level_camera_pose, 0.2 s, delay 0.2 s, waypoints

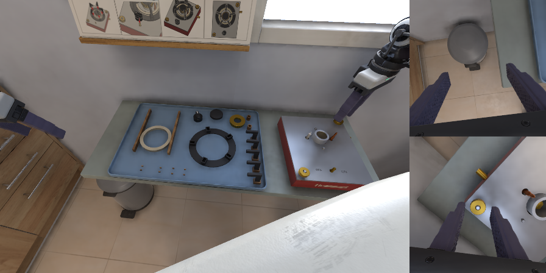R 466 431 431, 0 100 0, -87 0 -49, 42. L -447 383 316, 3 95 31, 99 0 -10, 93. Base. Head -20 52. Camera 526, 0 79 62, 100 0 0
R617608358500600500413500451042 L388596329503595531599500490093 B500500500 E500500

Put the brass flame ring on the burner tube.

R614607357500600500417500444068 L388596329503595531600500490093 B499500500
